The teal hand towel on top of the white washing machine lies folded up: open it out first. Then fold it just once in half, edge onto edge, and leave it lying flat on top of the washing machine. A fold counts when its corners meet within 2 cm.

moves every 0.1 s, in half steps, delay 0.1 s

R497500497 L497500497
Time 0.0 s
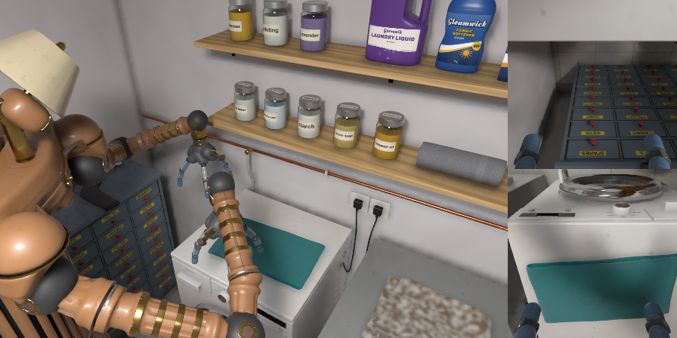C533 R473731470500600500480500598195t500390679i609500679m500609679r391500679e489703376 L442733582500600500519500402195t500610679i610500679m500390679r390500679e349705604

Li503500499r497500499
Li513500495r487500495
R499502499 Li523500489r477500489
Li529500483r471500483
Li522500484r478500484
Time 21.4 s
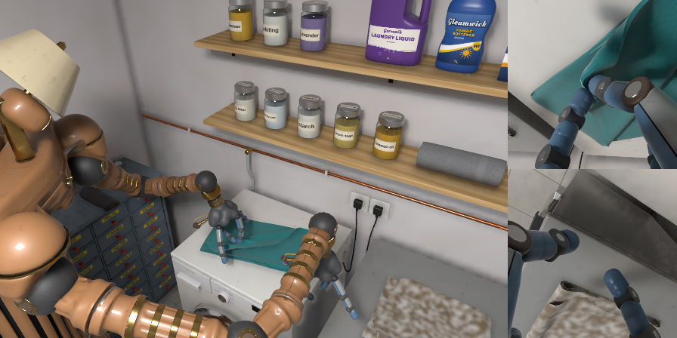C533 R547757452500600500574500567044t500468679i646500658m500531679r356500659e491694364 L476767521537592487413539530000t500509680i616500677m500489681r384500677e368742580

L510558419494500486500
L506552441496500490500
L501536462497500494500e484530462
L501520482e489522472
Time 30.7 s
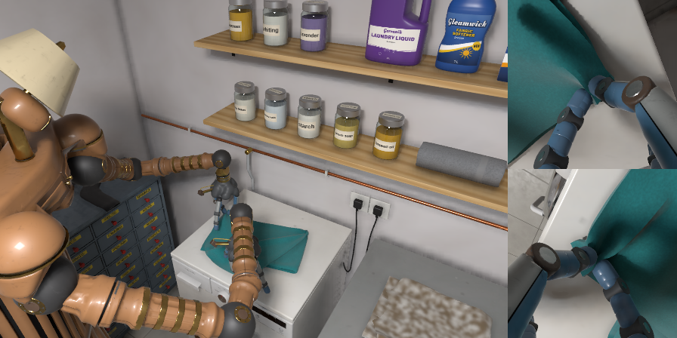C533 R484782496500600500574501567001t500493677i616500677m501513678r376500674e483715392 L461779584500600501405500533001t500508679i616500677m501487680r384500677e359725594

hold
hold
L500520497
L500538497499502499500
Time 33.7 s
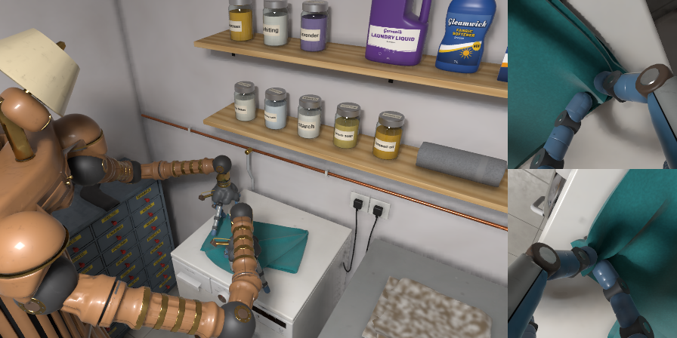C533 R485782496500600499574501567001t500493677i616500677m501513678r376500674e483715393 L462786584500600500406500533007t500515677i644500659m500488676r357500660e358728592

Lt500498499i492500506m500503499r508500506
Lt500499500i492500506m500501500r508500505
Lt500500501i492500505m501500500r508500505
L497502497501498501500i492500505m500499501r508500505
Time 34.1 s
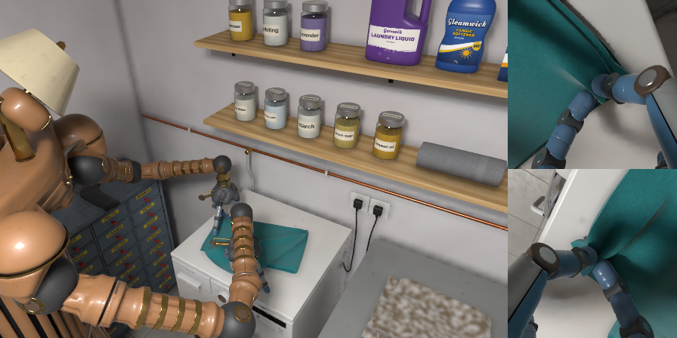C533 R485782496500600499574501567001t500493677i616500677m501513678r376500674e483715393 L462786584500600500406500533003t500513676i634500667m500490675r368500668e358728592

Lt500501501i493500504m500498502
L497500497500500500500i499500501m500497502r499500500
Lt500501501i504500497r494500496
Lt500501501i508500495m500498501r492500495
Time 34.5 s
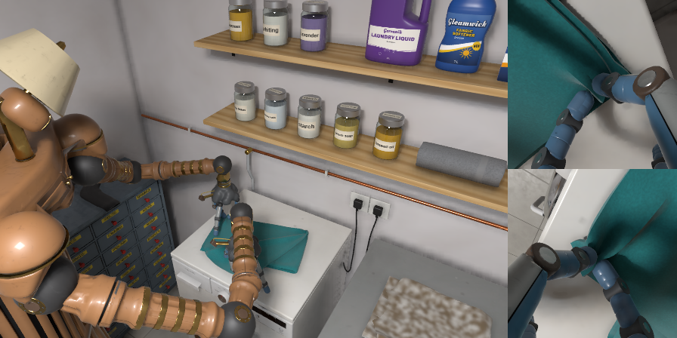C533 R485782496500600499574501567001t500493677i616500677m501513678r376500674e483715393 L461786584500600500406500533006t500514677i627500672m500488677r374500672e358728592

L500500497t500501501i509500494m500498501r491500494
L500498497i508500495r492500494
L499496499i506500495r494500495
L499496499i505500496m500499501r495500496
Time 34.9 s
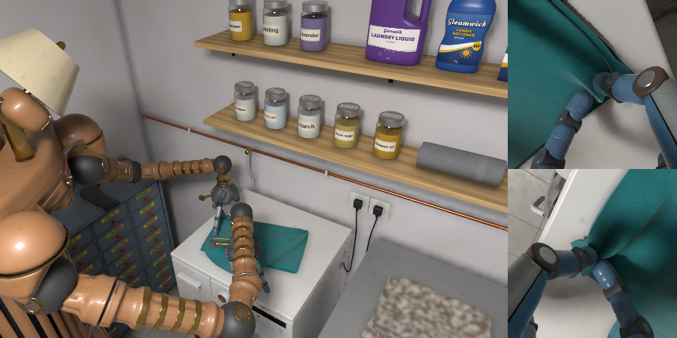C533 R485782496500600499574501567001t500493677i616500677m501513678r376500674e483715393 L461786584500600500406500533009t500515678i635500666m500487677r365500666e358728592

Lr496500497
Li503500498r497500498
hold
Lt500498499i501500499m500503499r499500499
Lt500491495i498500502m500513493r503500502
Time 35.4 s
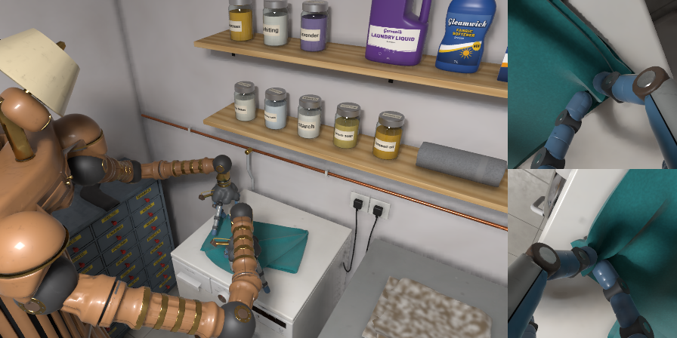C533 R485782496500600499574501567001t500493677i616500677m501513678r376500674e483715393 L461785584500600500406500533010t500515679i643500661m500485678r358500660e358728592

Lt500484490i494500504m500523485r508500506
Lt500482488i492500506m500526481r508500506
Li492500506r508500506
Li492500505r508500505
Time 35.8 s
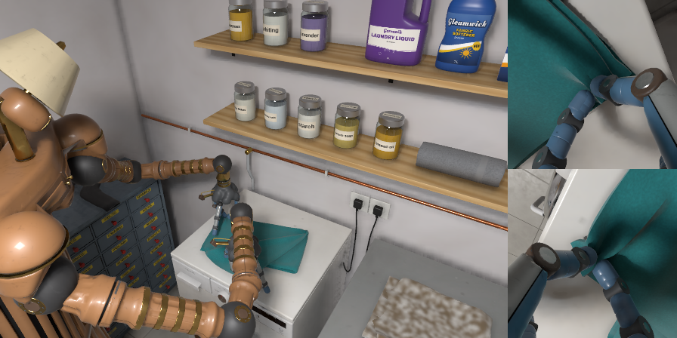C533 R485782496500600499574501567001t500493677i616500677m501513678r376500674e483715393 L461785584500600500406500533001t500511676i637500665m500490676r364500665e358728592

Li492500505r508500505
Li492500505r508500505
Li492500505r508500505
Li491500505r509500504
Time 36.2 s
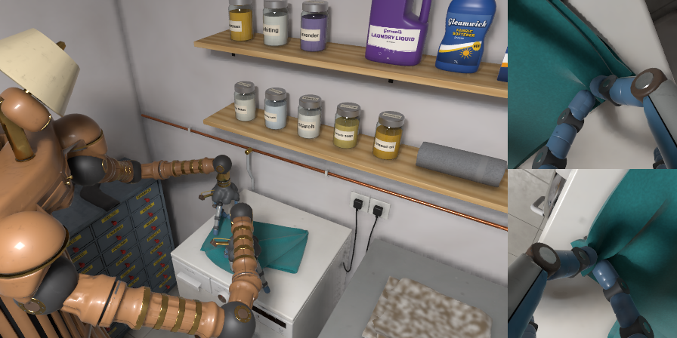C533 R485782496500600499574501567001t500493677i616500677m501513678r376500674e483715393 L461785584500600500406500533001t500511676i628500671m500490676r373500671e358728592

Lr507500504
L499498499i496500502r506500503
L497486497i496500501
L497476497i497500501
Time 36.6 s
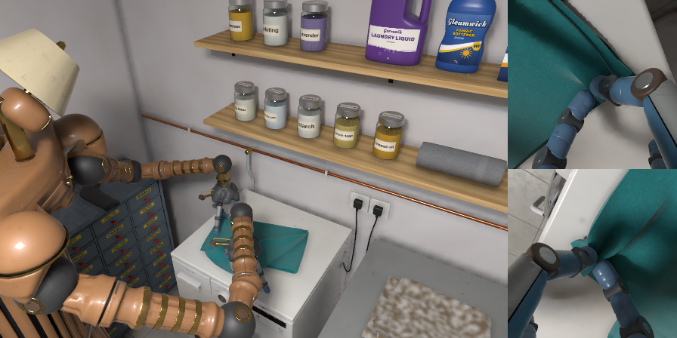C533 R485782496500600499574501567001t500493677i616500677m501513678r376500674e483715393 L461785584500600500406500533001t500511676i619500676m500490676r383500676e358728592

L497472497i498500501
L499472499
L499484499
hold
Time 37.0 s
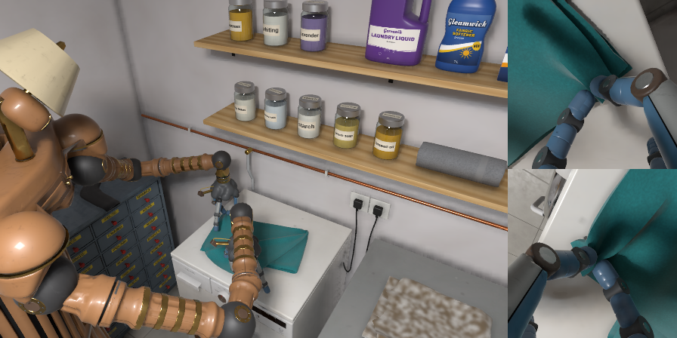C533 R485782496500600499574501567001t500493677i616500677m501513678r376500674e483715393 L461779584500600500406500533001t500511676i616500677m500490676r384500677e359725593

hold
hold
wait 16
R501498496503498500500 L496498496
R511478492507498501500 L487490484497494503500
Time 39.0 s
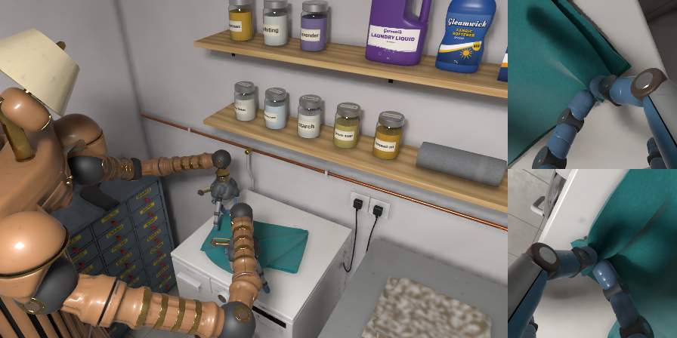C533 R485782496500600500574501567001t500493677i616500677m501513678r376500674e483715393 L461779584500600500406500533001t500511676i616500677m500490676r384500677e359725594

R524454484511498503500 L477482469494488506500
R540434477516496504500 L466472455493482507500
R548422475518496504500e513476445 L458464446490478507500
R548422475520496503500m499471479e511474446 L458454449487474510500e492488508
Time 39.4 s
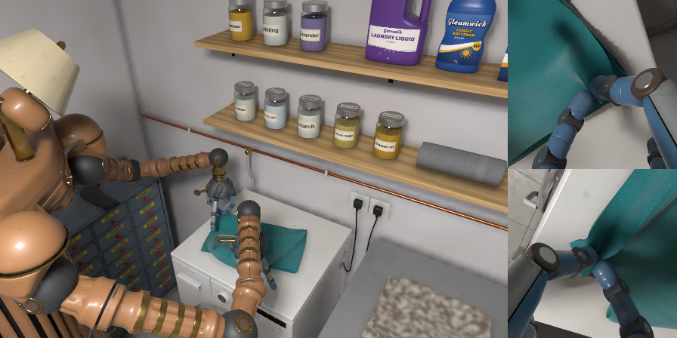C533 R492770493497600509572495569001t500493677i616500677m501513678r376500674e484714385 L455774576497600495403498523001t500511676i616500677m500490676r384500677e358727592

R545430477518496504500e509482455 L460446455484472513500e499468521
R542442480517496506500e506486463 L466438460484470513500e501456530
R541448482516496504500 L470434465484470513500e503460525
R541448482514496503500 L470430465484470513500e506478514
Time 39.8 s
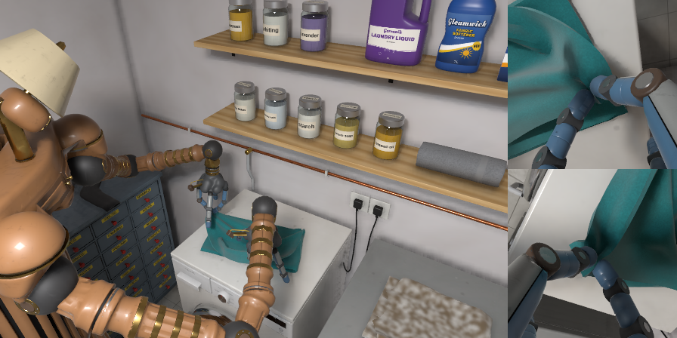C533 R502755489494597523571488570001t500493677i616500677m501513678r376500674e486709374 L447761566491598484400491501001t500511676i616500677m501490676r385500677e355722596

R541448482514498503500 L470430465483470514500e506486508
R540450480516498504500 L469432466483470514500e497464520
R537450480516498504500 L472432466484470513500e490456524
R533450479516498504500 L472432466484470513500e492472514
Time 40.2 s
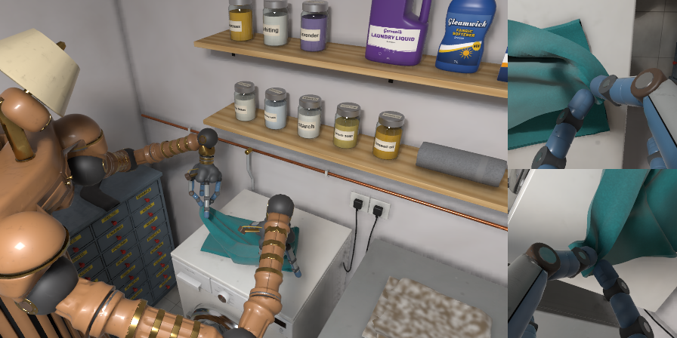C533 R511743486490594534569482570001t500493677i616500677m500513678r376500674e487706368 L441745558488595471404481479001t500511676i616500677m501490676r385500677e354716599

R524450479516496504500 L472436466484470513500
R513452476516496504500 L473442467483468511500
R500452475517496503500 L475446466482470513500
R493450473518496504500 L476446467483470514500
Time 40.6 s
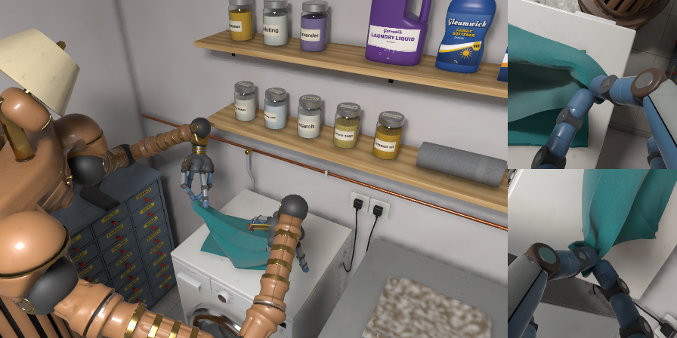C533 R515733482486589543568477569001t500493677i616500677m500513678r376500674e486706362 L436733552488591459412472462001t500511676i616500677m501490676r385500677e351712601

R490452470517496506500 L476446467484470513500e484496501
R490452470517496506500 L476448467483470511500e487512493
R490452473518496504500 L477450469483470511500e483508494
R492452472518496504500 L476450467484470513500e477496500
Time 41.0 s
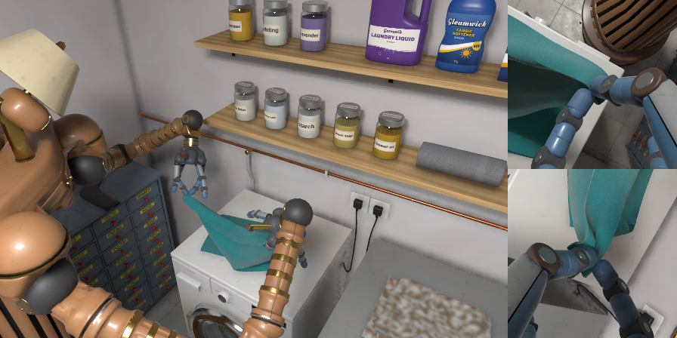C533 R513720476482581555567469568001t500493677i616500677m500513678r376500674e483708355 L430719544492583445428457445001t500511676i616500677m502491676r385500677e347712601

R490452470517496506500 L476448467484470513500e470490501
R490452470517496506500 L476448467483470511500e469488500
R490452473518496504500 L476448467483470511500e477508491
R492452472518496504500 L476448467483470511500e489524486
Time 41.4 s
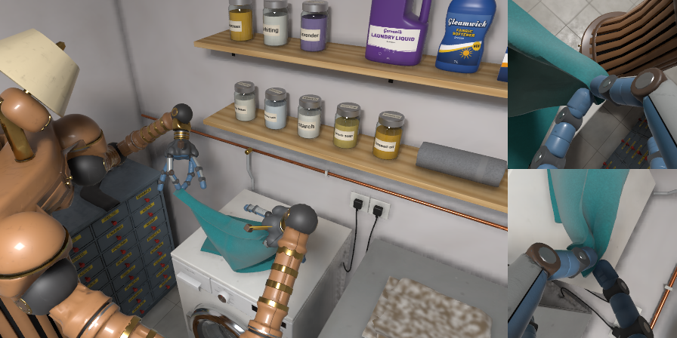C533 R512709471478573565566462565001t500493677i616500677m500514678r376500674e480711350 L425707536499576436447445435001t500511676i616500677m502491676r385500677e341710600

R492452472517496506500 L477450466483470511500e480512489
R490454473517496506500 L475450466484470513500e477504491
R490452473520496506500 L475448466486470511500e489516489
R490452473520496506500 L475450466484470510500e480512489
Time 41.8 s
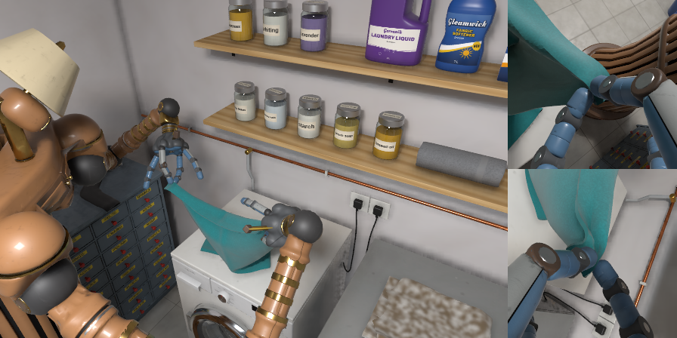C533 R510697466473562574566456561001t500493677i616500677m500514678r376500674e478713346 L420695529509570429469434432001t500511676i616500677m503491676r385500677e336712598

R490454473518494504500 L476452467483470511500e467494493
R490458476516496504500 L479456470484474510500e477498494
R493466479513498504500 L482464476487480507500e486502494
R497482489 L490480487493488504500e492500497
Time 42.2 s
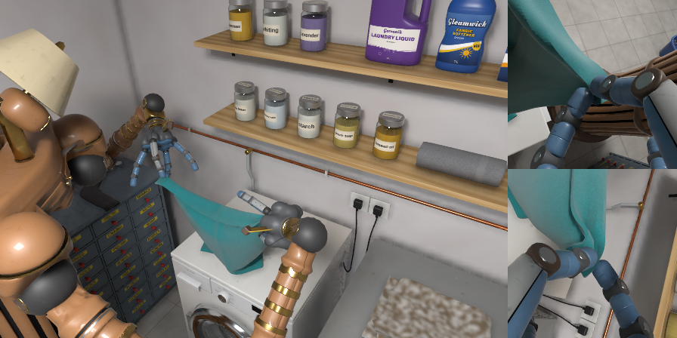C533 R508687460469552580566451557001t500493677i616500677m500514678r376500674e475715343 L416685522520563425489426434000t500511676i616500677m503491675r385500677e330712596

R499496496503498500500 L496494496e499500499
Le503502500
L499502499499502499500
hold
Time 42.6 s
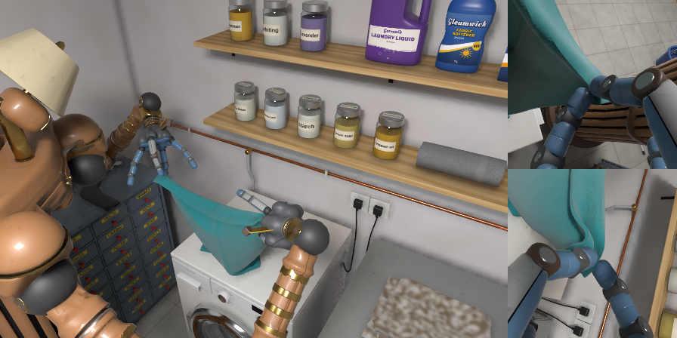C533 R508685460468550581566450557001t500493677i616500677m500514678r376500674e475716343 L416683522522562425492424435000t500511676i616500677m503491675r385500677e329712596

hold
hold
hold
hold
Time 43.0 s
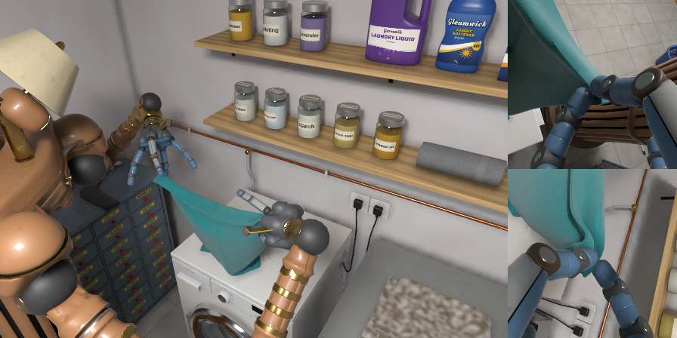C533 R508685460468550581566450557001t500493677i616500677m500514678r376500674e475716343 L416683522522562424492424436000t500511676i616500677m503491675r385500677e329713596

hold
R497498497 L497498497
R497490497e501488499 L497492497e499486501
R497484497e501480499 L497484497e499480501
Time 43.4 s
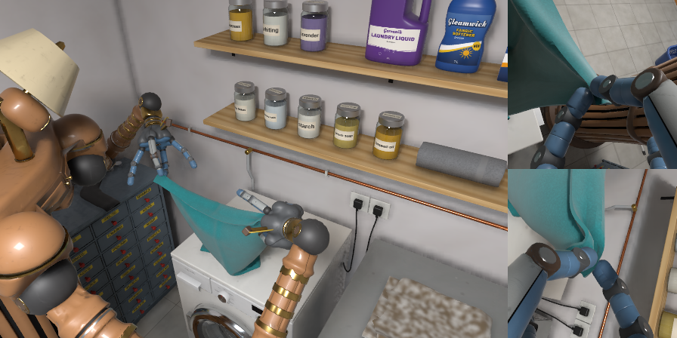C533 R508685460468550581566450557001t500493677i616500677m500514678r376500674e475716343 L416683521522562424492424436000t500511676i616500677m503491675r385500677e329713596

R497478497e500474500 L497478497e501476501
R499474499e500470500 L497474497e501470501
R499468499e500464500 L499468499e501464501
R497462497e501460501 L499462499e501460501
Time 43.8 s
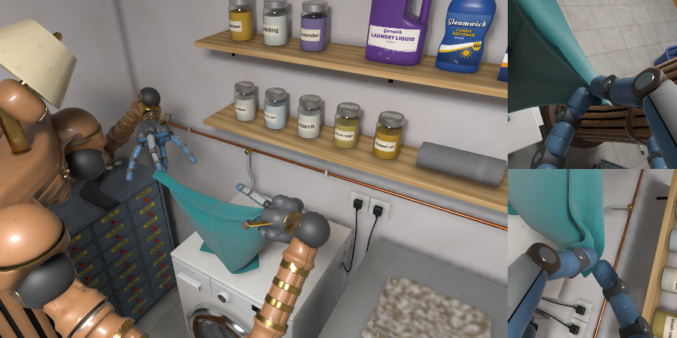C533 R508679460468550581566450557001t500493677i616500677m500514678r376500674e475710343 L416677521522562424491424436000t500511676i616500677m503491675r385500677e329707596

R497454497e501456501 L497456497e501454504
R497450497e504452501 L497450497e501446507
R497452497e504452501 L497452500e501448507
R499456499e503456500 L497456500e501454504
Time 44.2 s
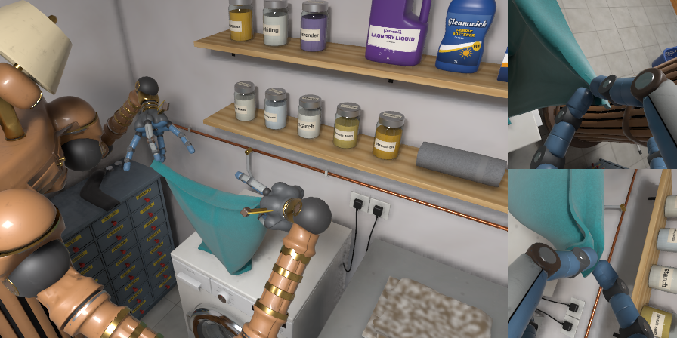C533 R508668460468550581566450557001t500493677i616500677m500514678r376500674e475701343 L416666521522562424491424436000t500511676i616500677m503491675r385500677e329697596

R499460499e501458501 L497460497e501458501
R499458496e500458500 L497460497e501456501
R499458496e500458500 L497460497e501456501
R497460497e500458500 L497460497e501456501
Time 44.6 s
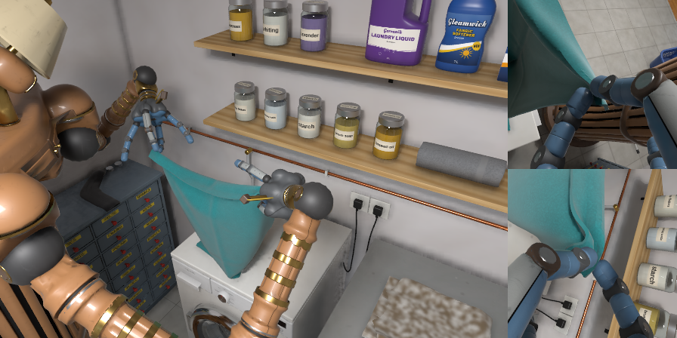C533 R508659460468550581566450557001t500493677i616500677m500514678r376500674e476691343 L416657522522562424492424436000t500511676i616500677m503491675r385500677e329687597

R497460497e500458500 L497460497e501456501
R497462497e500458500 L497462497e503460500
R497460497e500458500 L497460497e503458500
R497456497e501456501 L499458499e503454503
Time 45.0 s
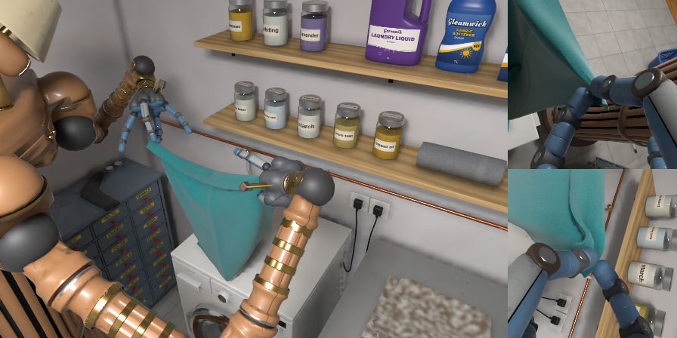C533 R508651460468550581566450557001t500493677i616500677m500514678r376500674e476682343 L416649521522562424492424436000t500511676i616500677m503491675r385500677e329678597

R497458497e501456501 L499460499e501456501
R497460497e500456500 L497458497e501456501
R497456497e503454500 L497456497e503454503
R497458497e503456500 L497458497e503456503
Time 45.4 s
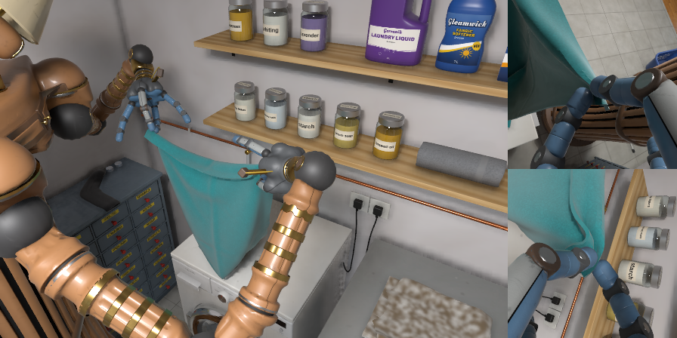C533 R508640460468550581566450557001t500493677i616500677m500514678r376500674e476672343 L416638522522562424491424436000t500511676i616500677m503491675r385500677e329668597

R499462499e501460501 L497462497e501460501
R500462497e501460501 L497462497e500460500
R499458496e501458501 L497460497e501456501
R497458497e500458500 L497460497e501458501
